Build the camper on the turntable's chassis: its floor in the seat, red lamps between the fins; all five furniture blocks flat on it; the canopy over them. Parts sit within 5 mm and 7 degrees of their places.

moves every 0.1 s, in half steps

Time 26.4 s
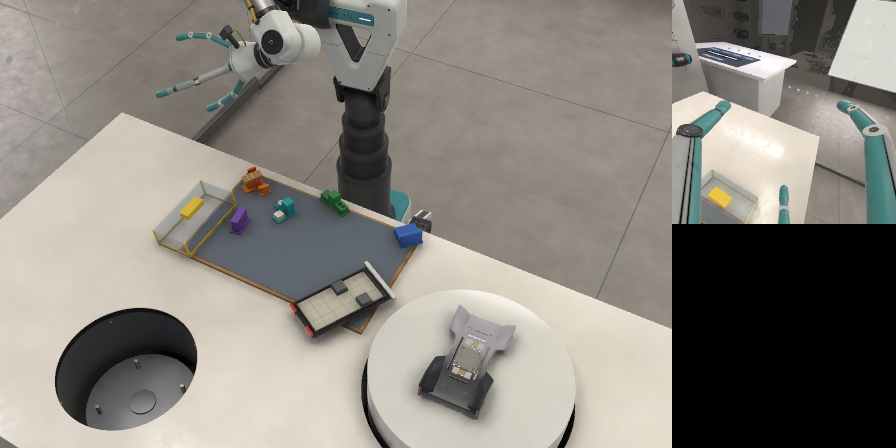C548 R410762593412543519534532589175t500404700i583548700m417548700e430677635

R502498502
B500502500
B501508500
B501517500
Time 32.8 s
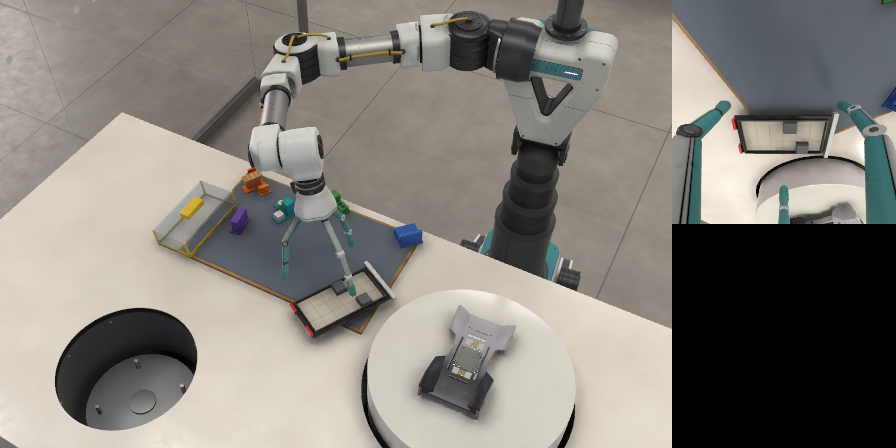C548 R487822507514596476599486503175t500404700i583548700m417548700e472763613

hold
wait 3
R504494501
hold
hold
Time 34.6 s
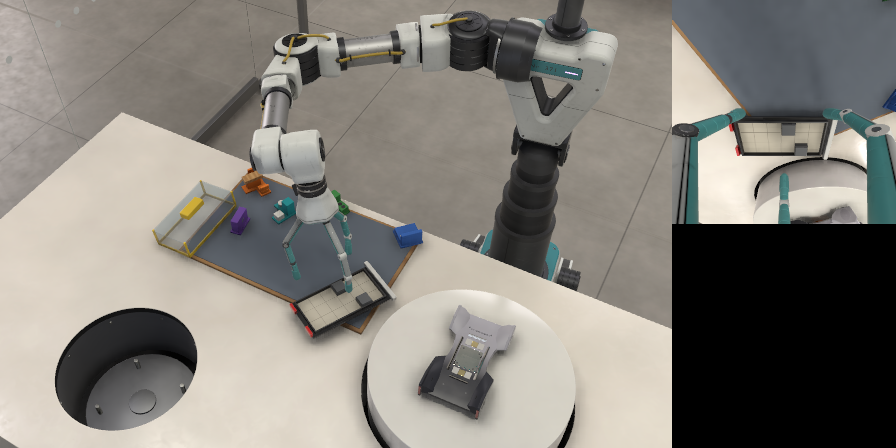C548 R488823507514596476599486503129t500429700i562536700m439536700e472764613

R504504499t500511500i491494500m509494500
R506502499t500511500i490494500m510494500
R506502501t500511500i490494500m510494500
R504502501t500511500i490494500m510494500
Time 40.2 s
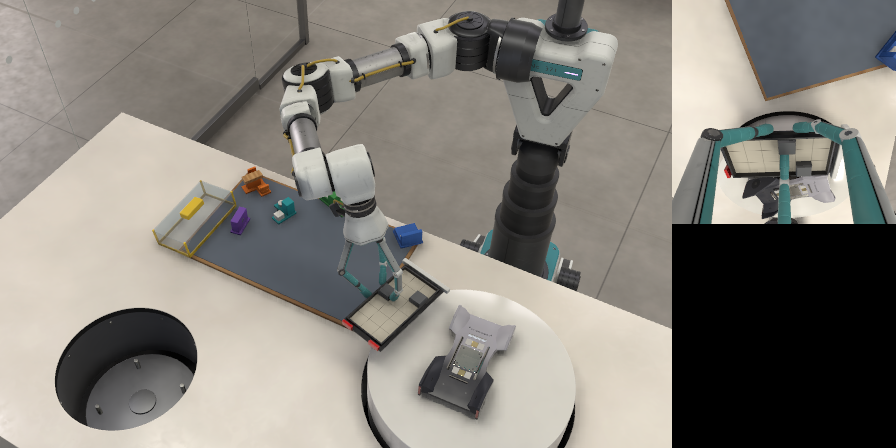C548 R515811483519596481595487527041t500475699i522509699m472517700e480761581

R600472414500474500500
R598472414498474500500
R596474416498476500500
R591478421498476500500
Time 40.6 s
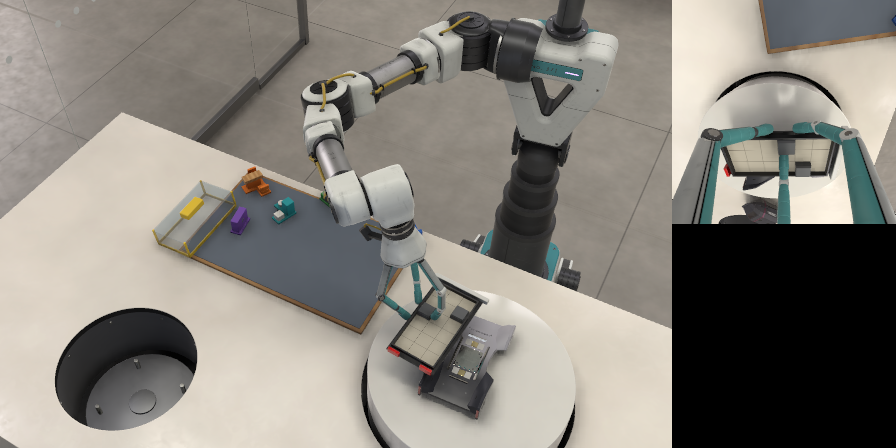C548 R533806468522597485590487542041t500475699i521509698m472516700e492758561

R577490435498480500500
R559502450498486500500
R536516472498492500500
R518524487
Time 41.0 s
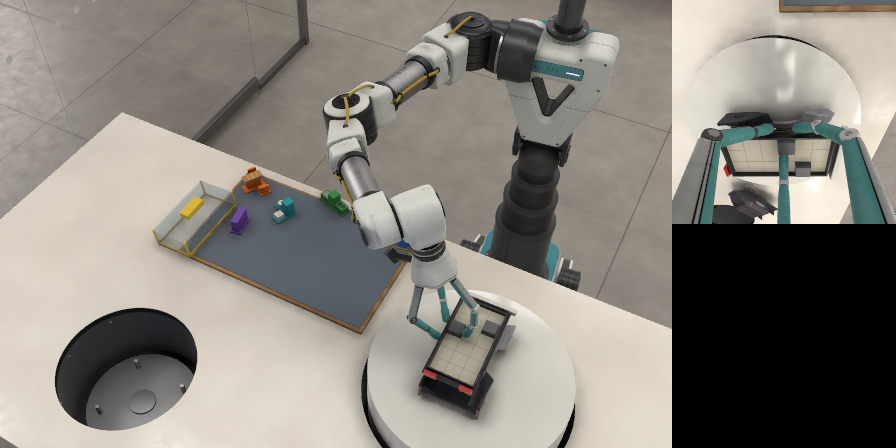C548 R544807458523597487585487551041t500475699i521509698m472516700e502757550

R508524497
R502516500
R502508502
hold
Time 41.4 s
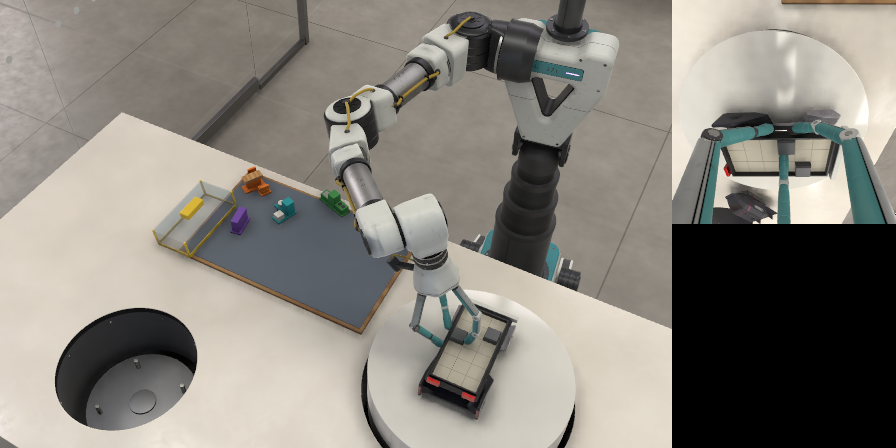C548 R545810457523597487584487552041t500475699i521509698m472516700e502759550

hold
hold
R503498504498498498500
R503500504496496499500
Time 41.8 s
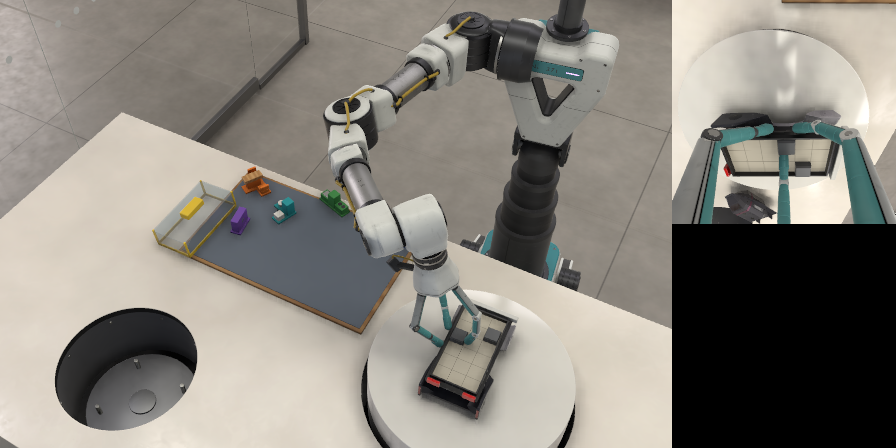C548 R545811457523596487584487553041t500475699i521509698m472516700e501759550

R503504504496498499500
R502508502
R504510501
R504510501
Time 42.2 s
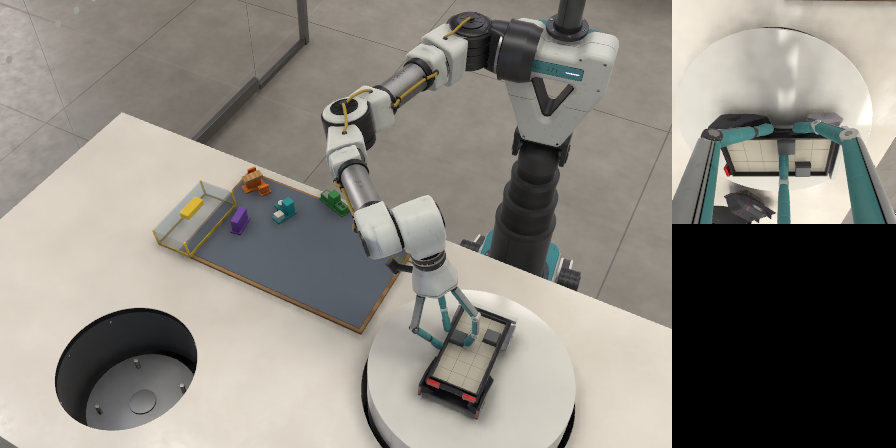C548 R545813457524596485584487553041t500475699i521509698m472516700e500760551

R504508501
R502506502
R502504502i493501499m514492497
hold
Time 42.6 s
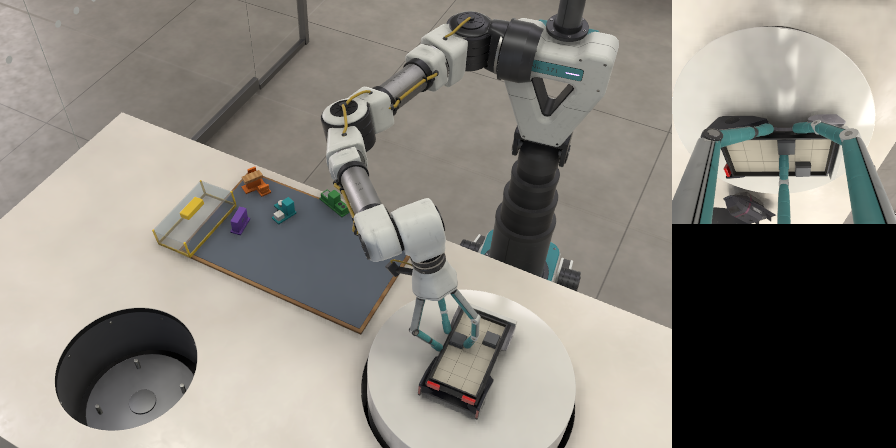C548 R545815457524596485584487553041t500475699i521510698m472516701e500761551

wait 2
Rt500504499i494500499m510494497
Rt500501500i498500500m503498500
Rt500499500i501500500m499500500
Rt500498500i501501500m499500500
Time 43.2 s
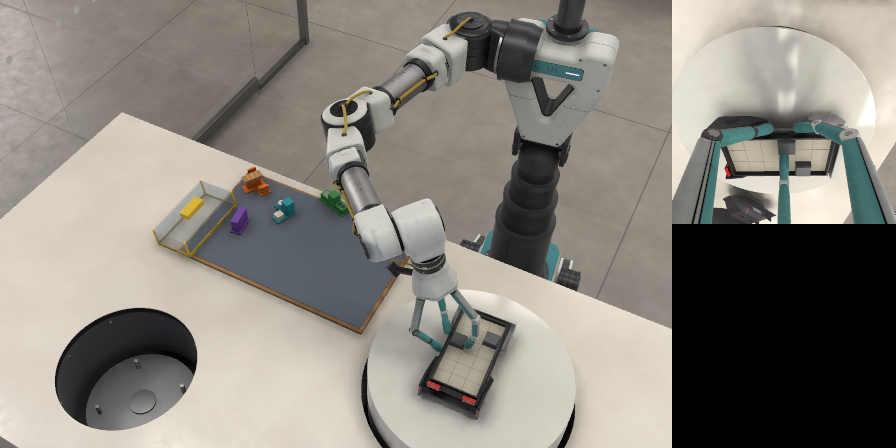C548 R545815457524596485584487553043t500474699i522510699m470517701e500761551

Rt500498500i502501500m499501500
Rt500498500i502502500m499501500
Rt500494500i506504500m496502499
Rt500491500i508507500m495502499
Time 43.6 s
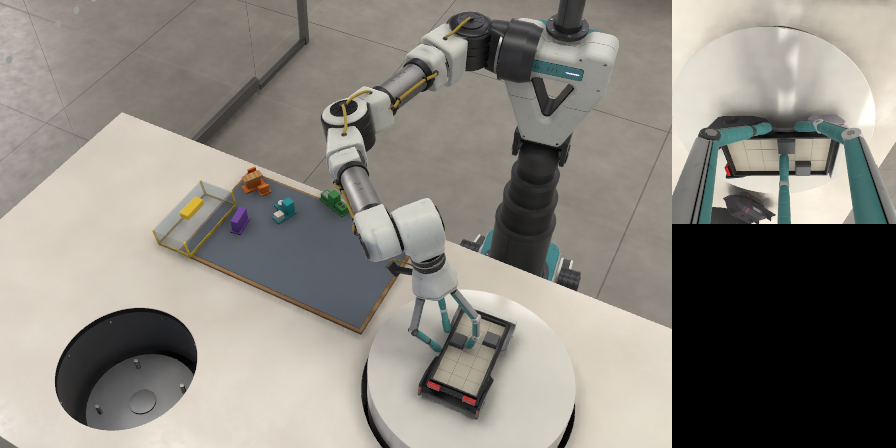C548 R545814457524596485584487553050t500470699i526512699m468519701e500761551

Rm498501499
Rm501499499
hold
R502492502i500501501
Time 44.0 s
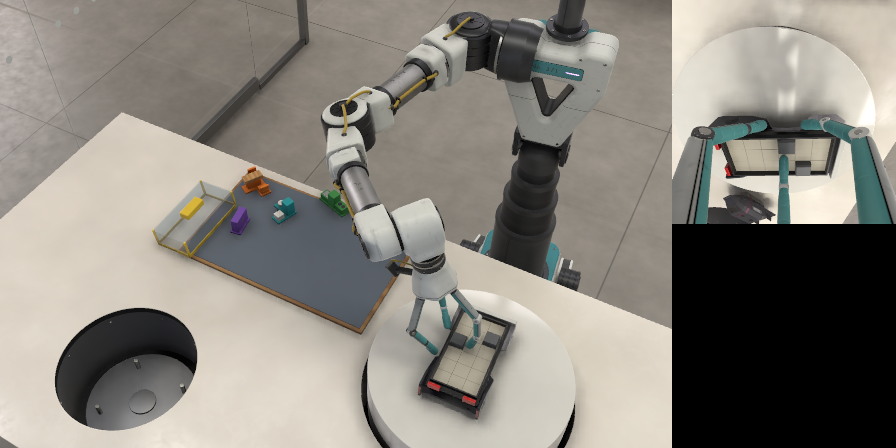C548 R545815457524596485584487553061t500463699i532518699m467519699e500761551

R504486501m501500500
R504472501i500501500
R505462503498498502500t500502500i497499500m502499500
R502456512497496505500t500508500i493496500m507496500
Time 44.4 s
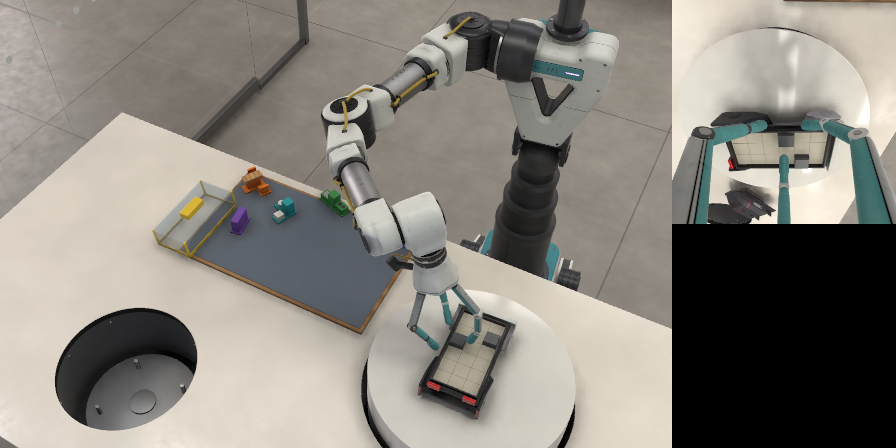C548 R545810457523596485584488554058t500465699i530518700m469518699e500760551

R501460522493492509500t500511500i490494500m510494500
R500474538488488516500t500511500i490494500m510494500
R500490551485484523500t500501500i499499500m501499500
R499502561484480527500t500504499i494496498m506497498
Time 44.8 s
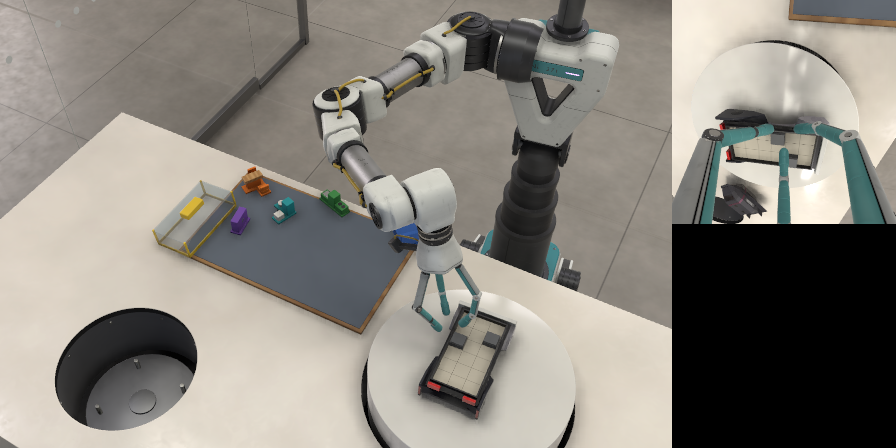C548 R544806464515597479580501560038t500475699i522512700m477513699e496756556

R500508565484476529500t500502500i498499500m502499500
R501512569485474531500t500503501i496498501m503498501
R499514571487474530500t500503501m502499501
R498514575488472528500t500504499i495497498m505497498
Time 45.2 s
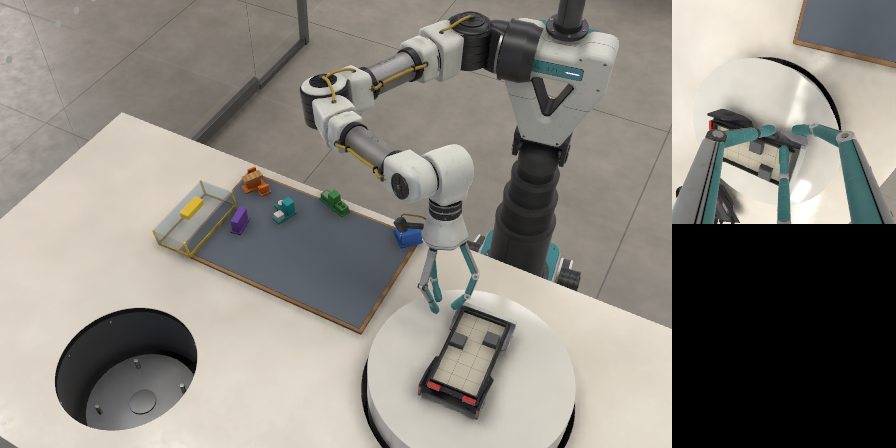C548 R542809476500595470567522571028t500480700i517510700m482510699e489755565

R496516580494470525500t500502500i500500499m502499500
R493518588497466523500
R492518592501462520500i502501501m499501501
R491518597505460519500e466498568
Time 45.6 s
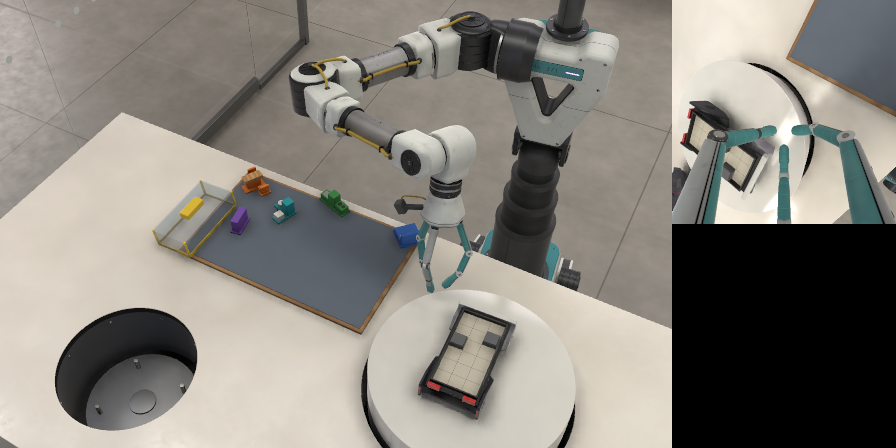C548 R540812491494594467546532583026t500481700i517510699m483510699e483755575

R493520596507460517500
R493520596509460517500
R493520596508460515500
R490520595511460517500
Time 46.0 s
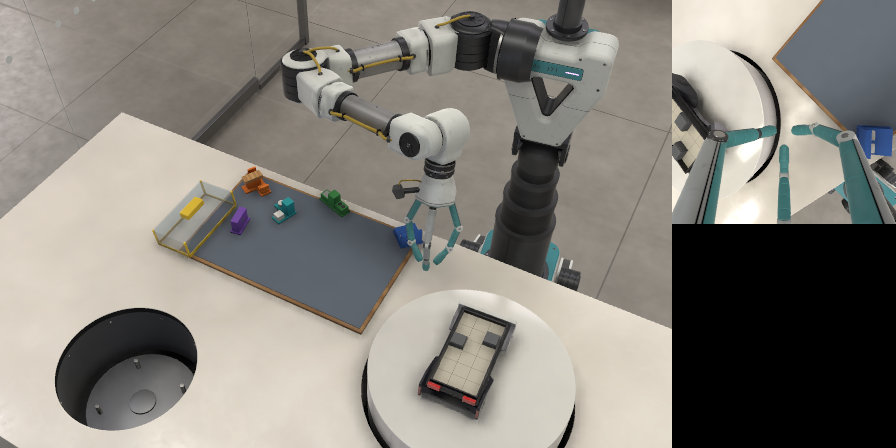C548 R538816508492595469520532593026t500481700i517510699m483510699e478755587

R492518592513462516500
R493518588515462516500
R493516586517464516500
R493516584519466517500
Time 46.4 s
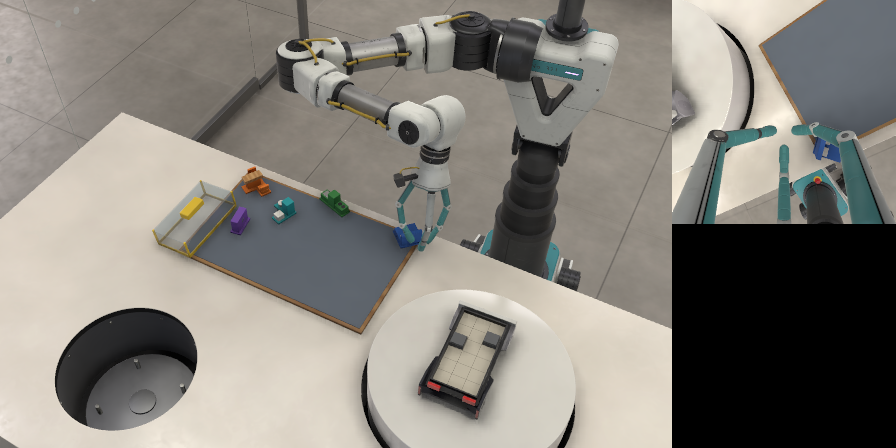C548 R536819523489596474498526597026t500481700i517510699m483510699e475756597

R494516580521468517500e493496531
R495514570521470515500e496494525
R495512559518474513500
R499508545514482510500
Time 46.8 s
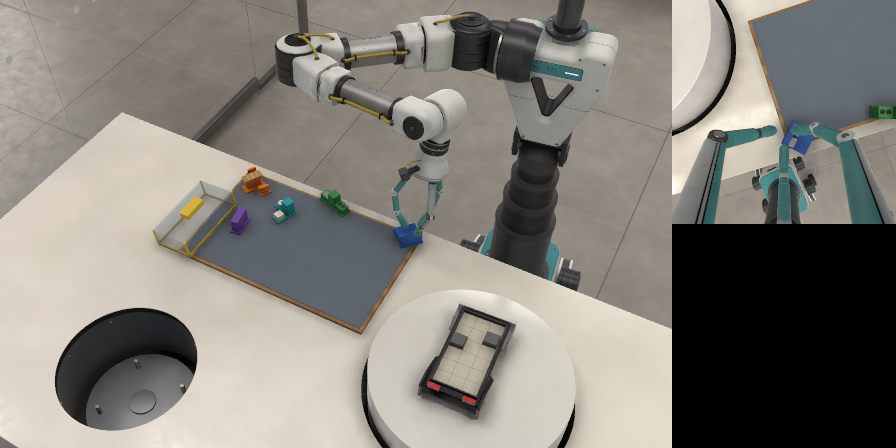C548 R534823538484597483476512596026t500481700i517510699m483510699e474755601

R501504530509488507500
hold
R503500506
R502498502502500500500
